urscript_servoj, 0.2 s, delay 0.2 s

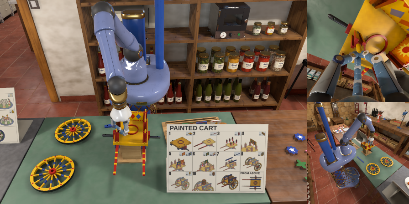R joints 34 34 36 110 -27 45 -73, 491 -40 183, 0 0 -100, -1 100 0, 1, tips 0 -6 147, 7 5 148, -9 5 147. Torso joints 596. Base. Camera 1283 94 937, -80 1 -60, 2 100 -2
servoj([0.5936, 0.5854, 0.6303, 1.9238, -0.4741, 0.7871, -1.2749])
rq_move(254)
set_thumb([0.000, -0.006, 0.147])
set_index([0.007, 0.005, 0.148])
set_middle([-0.009, 0.005, 0.147])
set_torso([0.596])
set_base([0.000, 0.000, 0.0000])

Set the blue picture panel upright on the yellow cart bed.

servoj([0.5756, 0.6150, 0.6065, 1.9321, -0.4991, 0.7512, -1.2553])
rq_move(255)
set_thumb([0.000, 0.005, 0.142])
set_index([-0.007, -0.004, 0.139])
set_middle([0.003, -0.002, 0.140])
set_base([0.000, 0.000, -0.0001])
